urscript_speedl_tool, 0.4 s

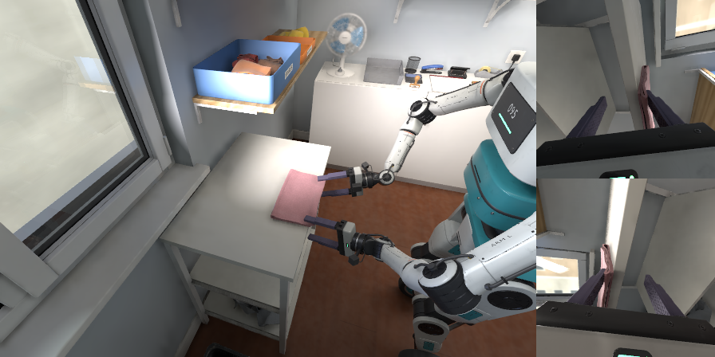R 215 792 837, -96 25 9, 25 97 -2, 84. L 136 792 613, -81 24 53, -20 -97 13, 85. Base. Camera 1545, -2 66 75, 100 2 0

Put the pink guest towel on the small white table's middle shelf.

speedl(in_tool([-0.003, 0.003, -0.015, 0.00, 0.00, 0.00]), a=5) # right
rq_move(89) # right
speedl(in_tool([-0.004, -0.002, -0.016, 0.00, 0.00, 0.00]), a=5) # left
rq_move(87) # left
set_base([0.000, 0.000, 0.000])
